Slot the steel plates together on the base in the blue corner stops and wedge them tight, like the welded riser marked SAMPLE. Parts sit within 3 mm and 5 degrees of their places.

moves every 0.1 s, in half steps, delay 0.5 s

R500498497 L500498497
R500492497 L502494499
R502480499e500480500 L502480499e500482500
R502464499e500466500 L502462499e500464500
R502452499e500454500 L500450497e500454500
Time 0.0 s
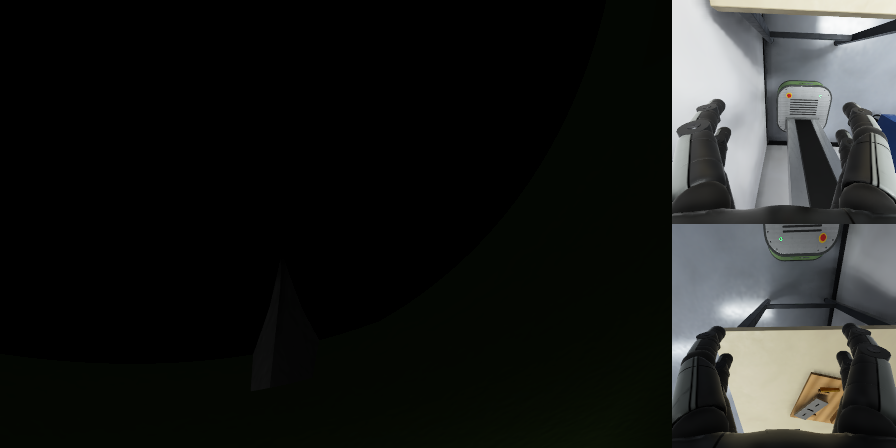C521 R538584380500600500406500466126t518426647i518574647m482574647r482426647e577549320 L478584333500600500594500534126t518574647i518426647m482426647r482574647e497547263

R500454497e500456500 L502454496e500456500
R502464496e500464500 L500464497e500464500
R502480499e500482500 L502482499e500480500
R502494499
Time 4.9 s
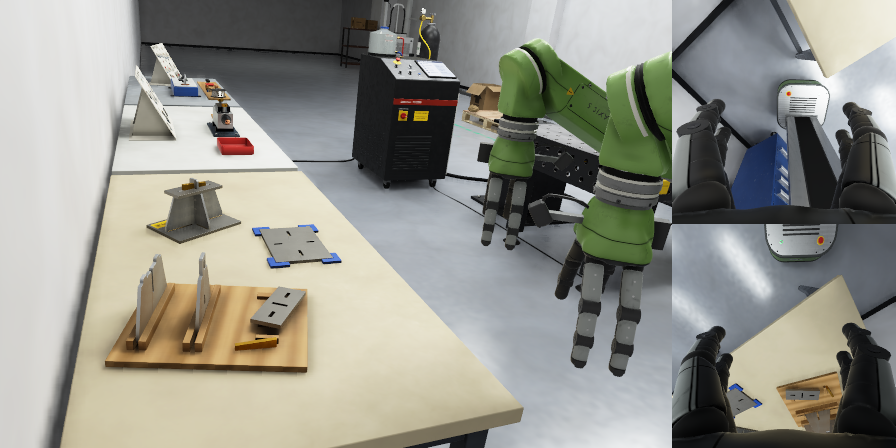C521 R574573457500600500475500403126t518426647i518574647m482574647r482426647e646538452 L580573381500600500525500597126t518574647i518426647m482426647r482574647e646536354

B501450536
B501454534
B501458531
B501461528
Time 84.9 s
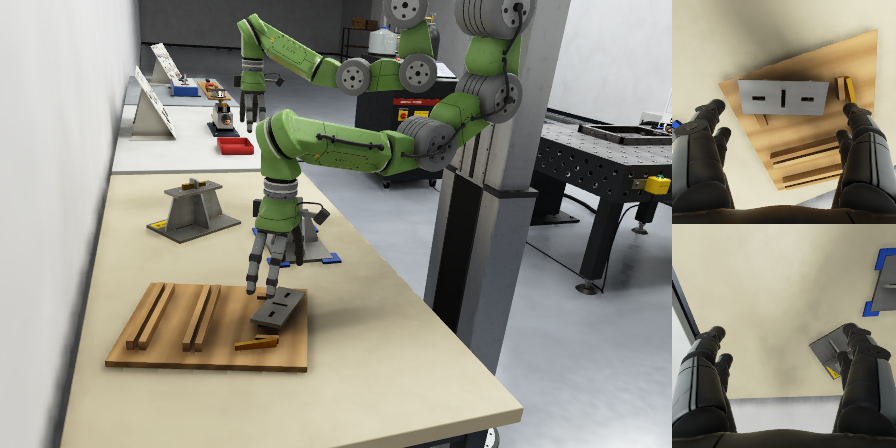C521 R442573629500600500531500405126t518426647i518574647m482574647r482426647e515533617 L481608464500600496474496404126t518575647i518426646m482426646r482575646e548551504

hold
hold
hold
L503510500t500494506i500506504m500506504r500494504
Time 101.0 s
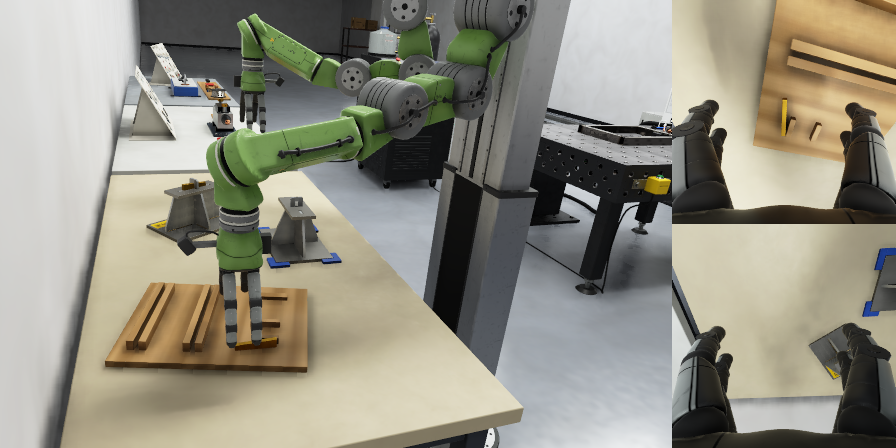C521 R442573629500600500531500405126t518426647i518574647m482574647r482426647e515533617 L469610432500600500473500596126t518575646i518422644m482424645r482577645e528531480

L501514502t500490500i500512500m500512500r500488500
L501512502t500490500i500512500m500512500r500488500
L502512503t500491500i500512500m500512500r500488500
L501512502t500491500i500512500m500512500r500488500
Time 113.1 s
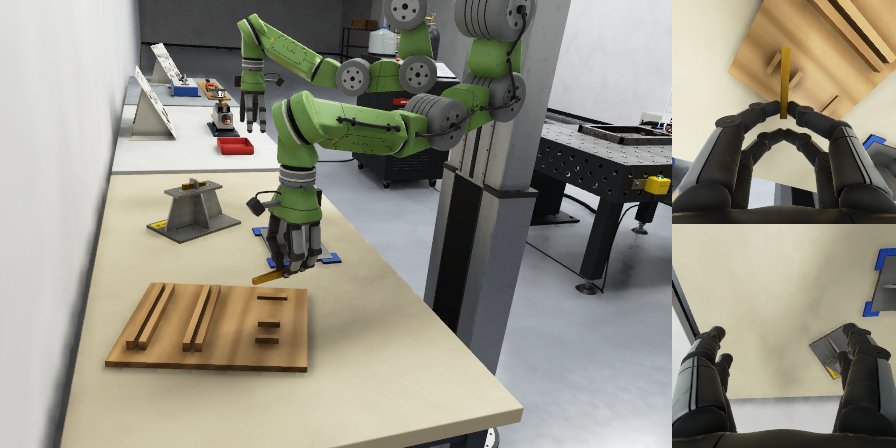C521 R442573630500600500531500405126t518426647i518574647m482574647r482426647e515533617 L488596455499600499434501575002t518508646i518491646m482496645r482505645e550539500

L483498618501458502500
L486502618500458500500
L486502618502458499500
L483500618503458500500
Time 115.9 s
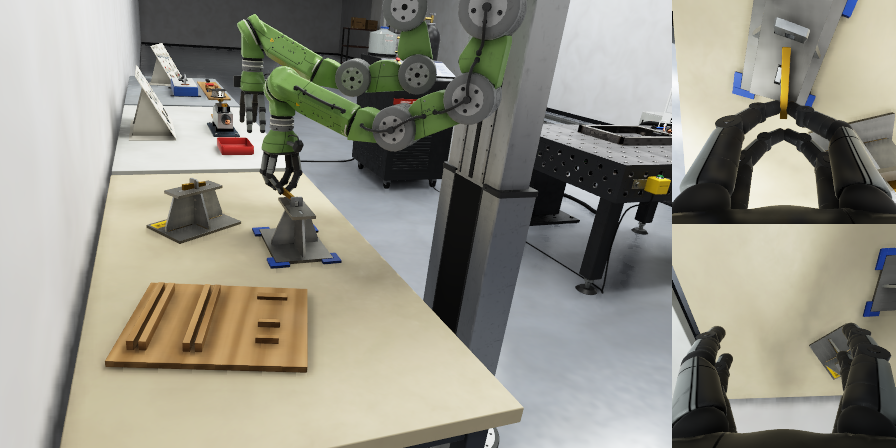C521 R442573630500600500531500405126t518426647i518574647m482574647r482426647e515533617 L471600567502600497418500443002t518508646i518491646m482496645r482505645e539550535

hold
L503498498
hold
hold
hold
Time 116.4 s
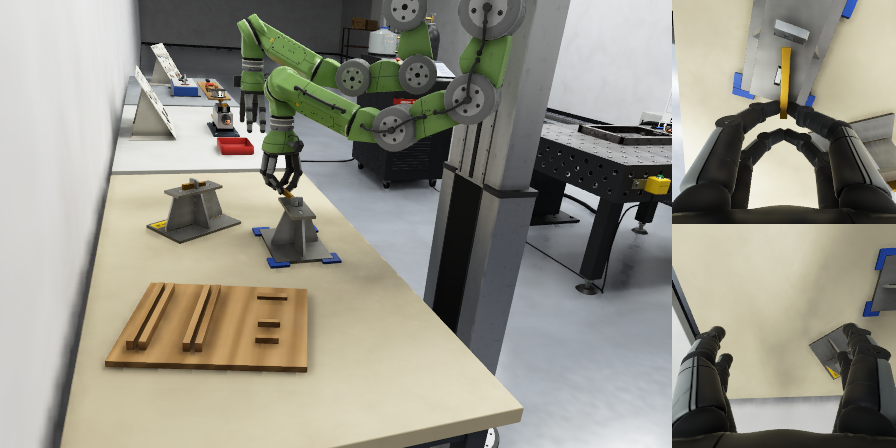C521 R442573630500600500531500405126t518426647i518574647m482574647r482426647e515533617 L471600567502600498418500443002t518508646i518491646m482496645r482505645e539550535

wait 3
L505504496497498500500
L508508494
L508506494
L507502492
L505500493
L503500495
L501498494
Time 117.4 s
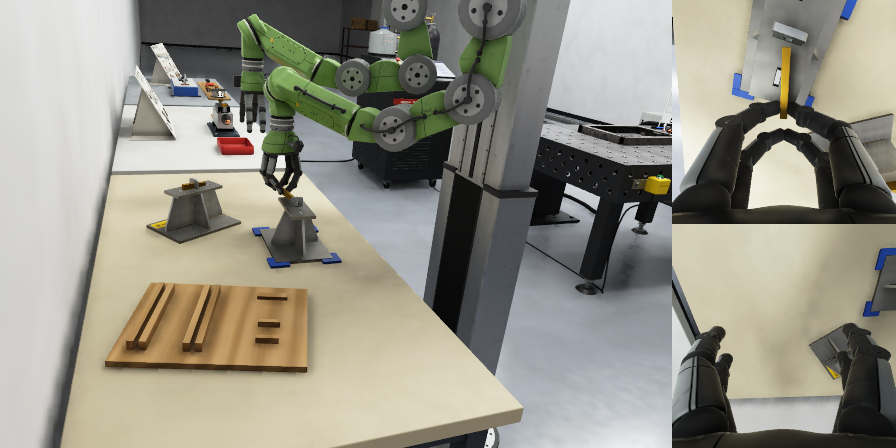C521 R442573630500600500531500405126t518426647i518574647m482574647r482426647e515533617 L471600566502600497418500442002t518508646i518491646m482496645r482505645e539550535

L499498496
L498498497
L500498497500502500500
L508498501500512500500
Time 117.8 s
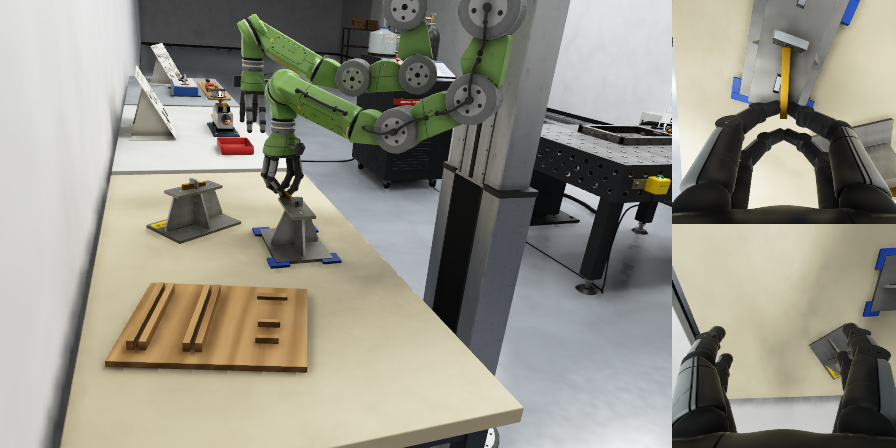C521 R442573630500600500531500405126t518426647i518574647m482574647r482426647e515533617 L472602565502600496418500442002t518508646i518491646m482496645r482505645e540550535

L518498506500526500500
L523498507500532500500
L522498506500530500500
L518498501500522500500
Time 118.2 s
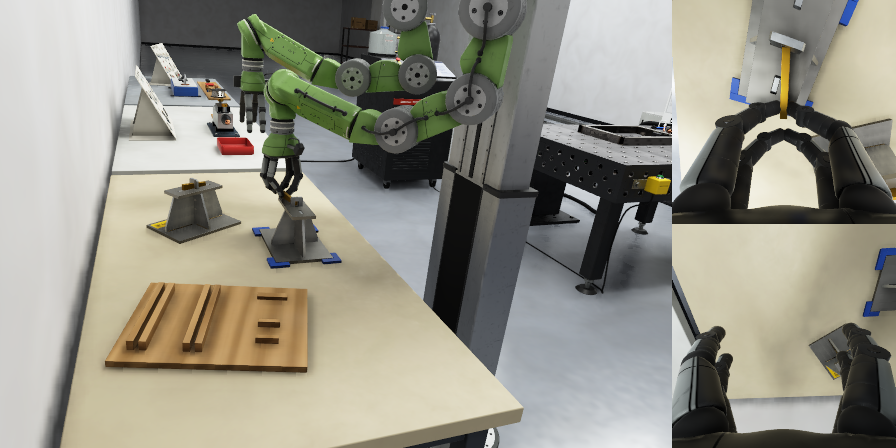C521 R442573630500600500531500405126t518426647i518574647m482574647r482426647e515533617 L471602565502600496418500442002t518508646i518491646m482496645r482505645e539550534

L513500497500514500500
L509500493
L508498491
L507498492
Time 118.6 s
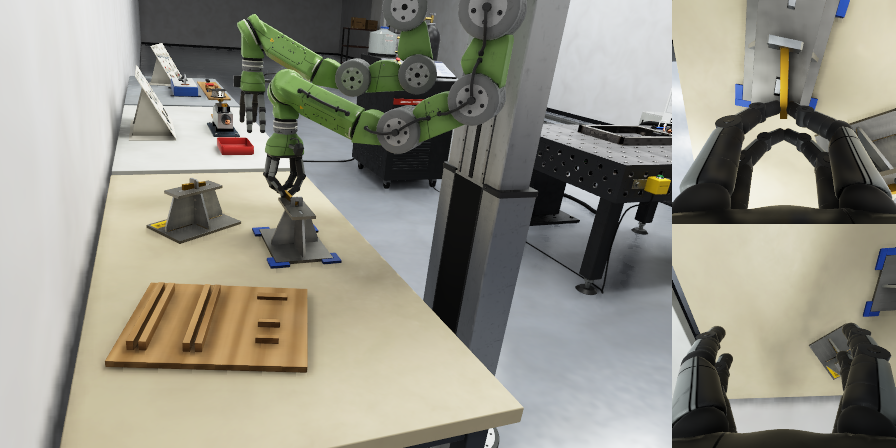C521 R442573630500600500531500405126t518426647i518574647m482574647r482426647e515533617 L474601566502600496411500455002t518508646i518491646m482496645r482505645e541550534

hold
hold
hold
Lt501476486i499535478
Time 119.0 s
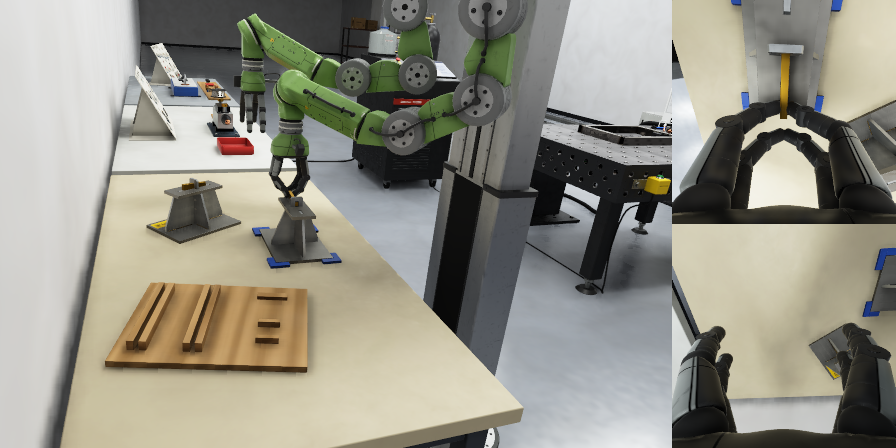C521 R442573630500600500531500405126t518426647i518574647m482574647r482426647e515533617 L476601565501600496406500465002t518508646i518491646m482496645r482505645e544551534

L503498498i499535478
L505498493i499535478
L507500487i499535478
L509500483501498502500
L511500481
L510500480
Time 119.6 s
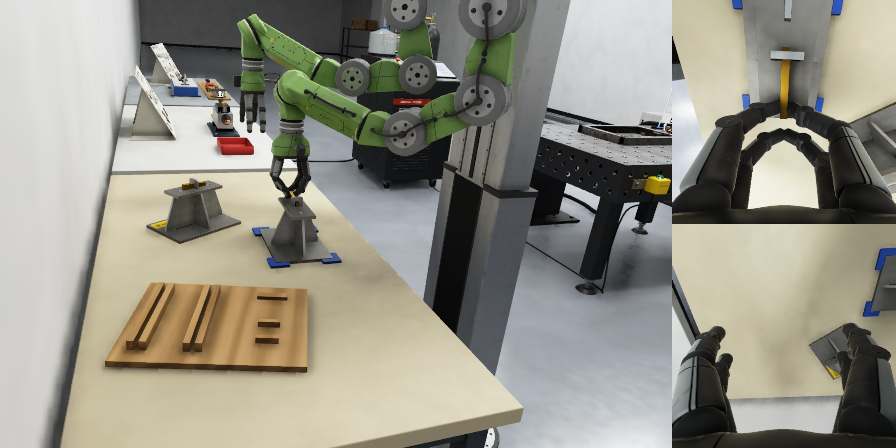C521 R442573630500600500531500405126t518426647i518574647m482574647r482426647e515533617 L477601565501600496406500465002t518508646i518491646m482496645r482505645e544551533

L509500483
L509500485
L507498487
L505498491
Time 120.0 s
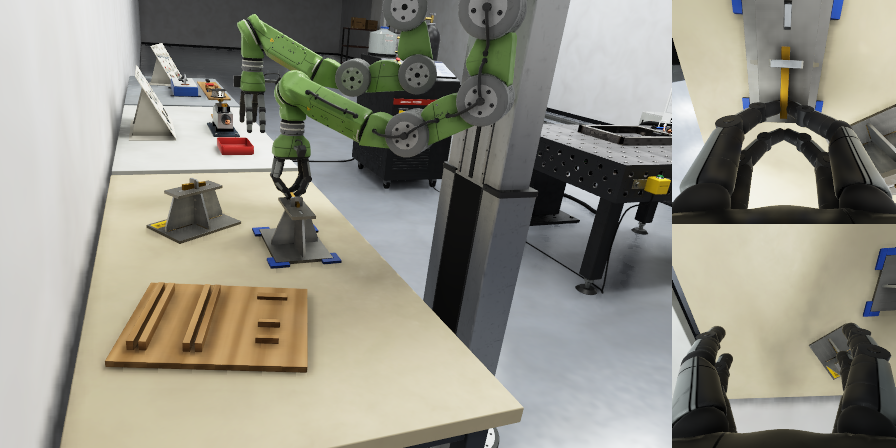C521 R442573630500600500531500405126t518426647i518574647m482574647r482426647e515533617 L478602563501600496407500465002t519508646i518491646m482496645r482505645e546552532

L503498495
L503498498
hold
hold
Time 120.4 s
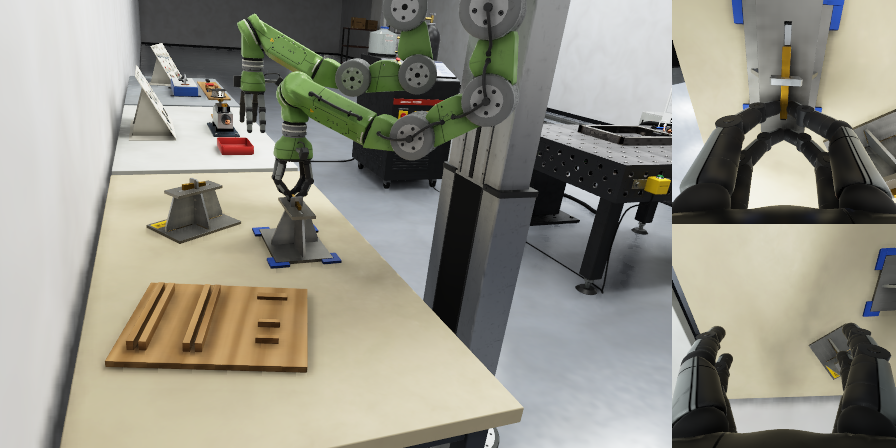C521 R442573630500600500531500405126t518426647i518574647m482574647r482426647e515533617 L479602559501600497407499464002t519508646i518491646m482496645r482505645e548552530

L504498499503500500500t500487494i500519491m500518491r500483491
Lt500499500i500501500m500501500r500499500
L503498498500500500500t500501500i500499500m500499500r500501500
Lt500501500i500499500m500499500r500501500
Lt500501499i500499499m500499499r500501499
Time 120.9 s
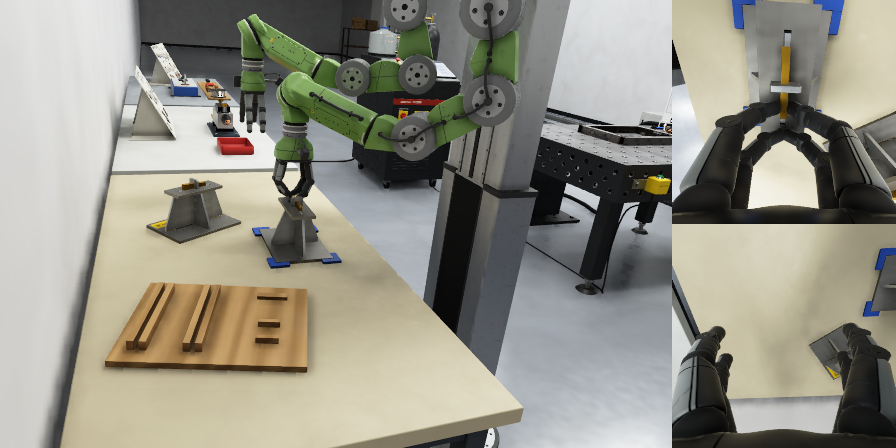C521 R442573630500600500531500405126t518426647i518574647m482574647r482426647e515533617 L479602558501600497407499464002t519508646i518491646m482496645r482505645e549552529

Lt500502499i500498499m500498499r500502499
Lt500509499i500491499m500489500r500509500
Lt500514500i500486500m500483501r500515501
Lt500517500i500483500m500480501r500519501
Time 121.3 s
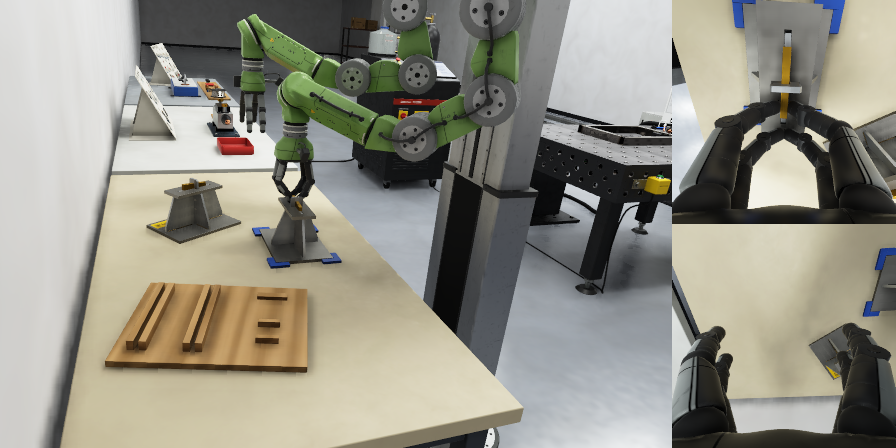C521 R442573630500600500531500405126t518426647i518574647m482574647r482426647e515533617 L479602558501600497407500464005t518510647i518489647m482494646r482507646e549553529

Lt500511501i500489501
Lm500491500r500509500
Lm500494500
hold
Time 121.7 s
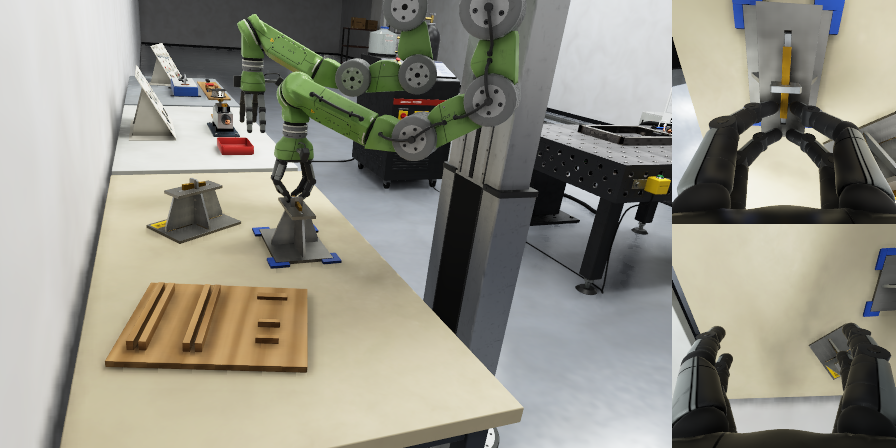C521 R442573630500600500531500405126t518426647i518574647m482574647r482426647e515533617 L479602558501600497407500464017t518516646i518484646m482488646r482513645e549552529

L503498500m500497501
L503496500
L502494499
L503488498m500501500
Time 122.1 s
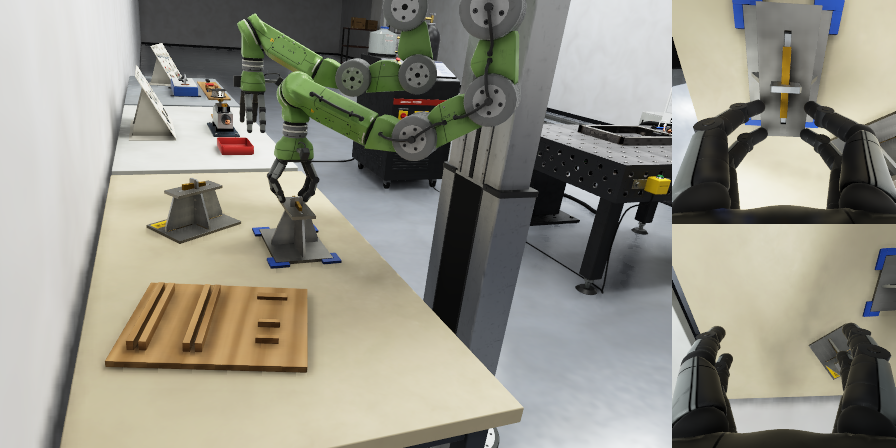C521 R442573630500600500531500405126t518426647i518574647m482574647r482426647e515533617 L479601558501600497407500464044t518530647i518471647m482472646r482529646e549552529

L503480498
L503466500m500502500
L501452504
L497440510
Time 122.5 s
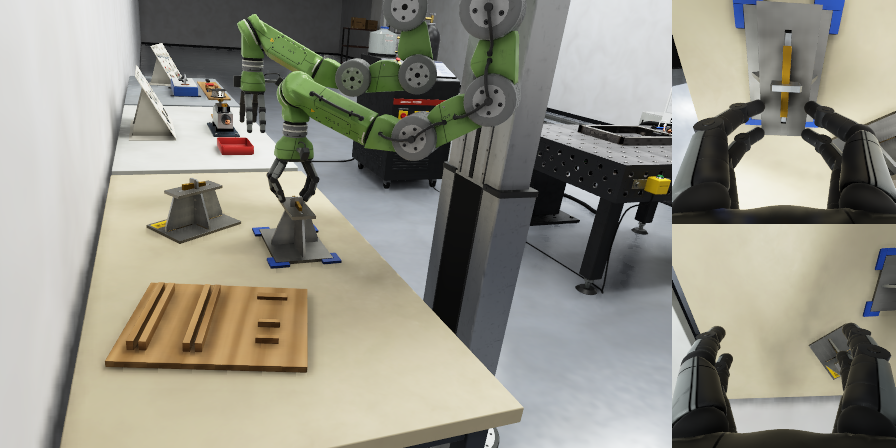C521 R442573630500600500531500405126t518426647i518574647m482574647r482426647e515533617 L479601558501600497407500464044t518530647i518470647m482468647r482530646e549552529

L495434517
L493434521
L495444519
L498458514
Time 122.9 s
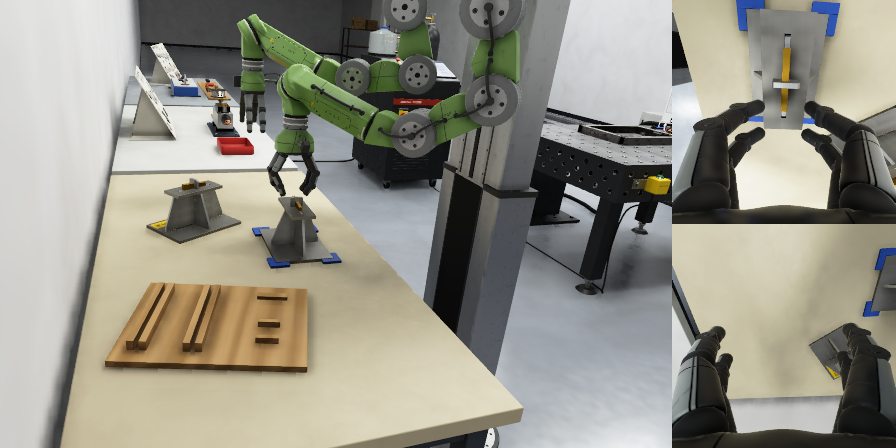C521 R442573630500600500531500405126t518426647i518574647m482574647r482426647e515533617 L479596558501600497407500464044t518530647i518470647m482469647r482530646e548551530

L501472507
L501482504
hold
hold
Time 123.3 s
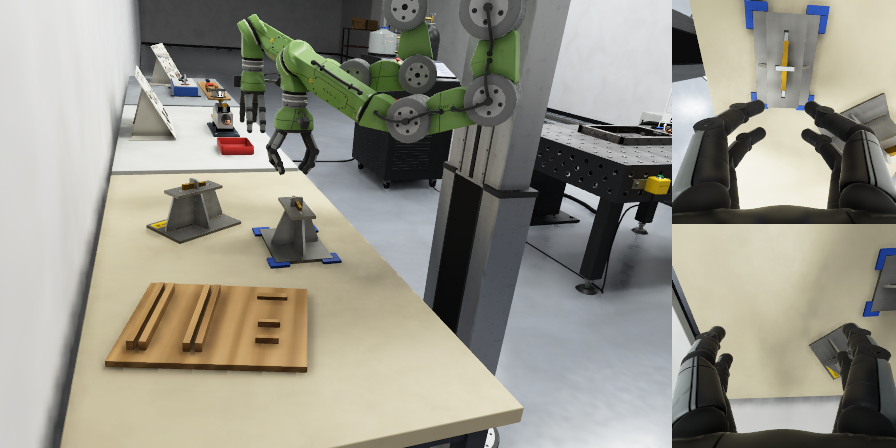C521 R442573630500600500531500405126t518426647i518574647m482574647r482426647e515533617 L478583562501600497407499464044t518530647i518470647m482470647r482530646e545544532

L503500498
hold
hold
hold
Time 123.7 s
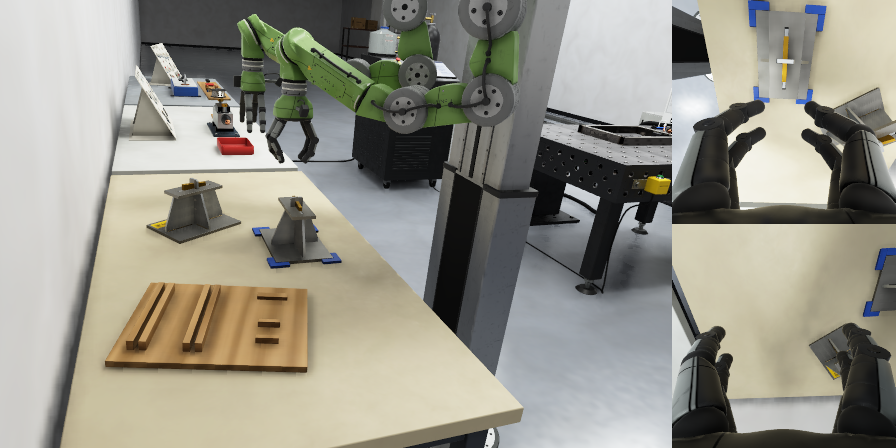C521 R442573630500600500531500405126t518426647i518574647m482574647r482426647e515533617 L477578564501600497407500464044t518530647i518470647m482470647r482530646e543539533

hold
hold
hold
hold
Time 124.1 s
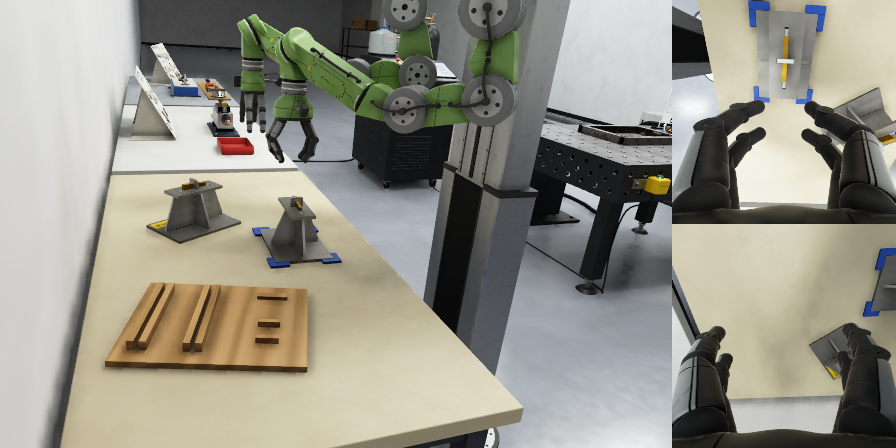C521 R442573630500600500531500405126t518426647i518574647m482574647r482426647e515533617 L477578564501600497407500464044t518530647i518470647m482470647r482530646e543539533

hold
hold
hold
hold
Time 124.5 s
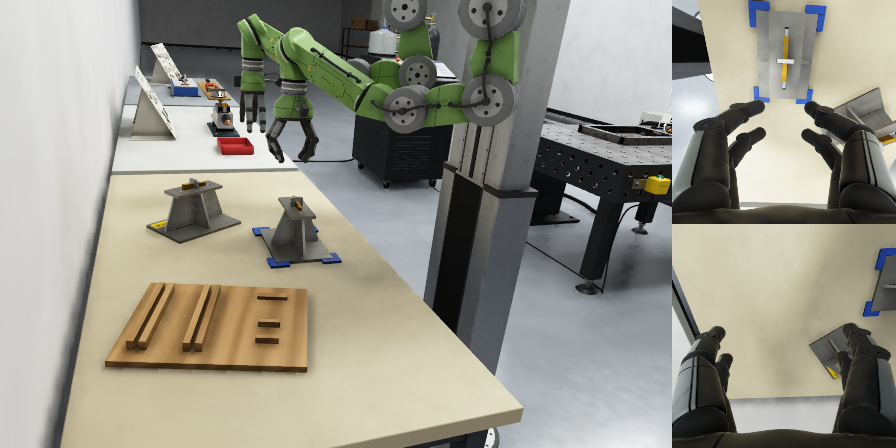C521 R442573630500600500531500405126t518426647i518574647m482574647r482426647e515533617 L477578564501600497407500464044t518530647i518470647m482470647r482530646e543539533

done
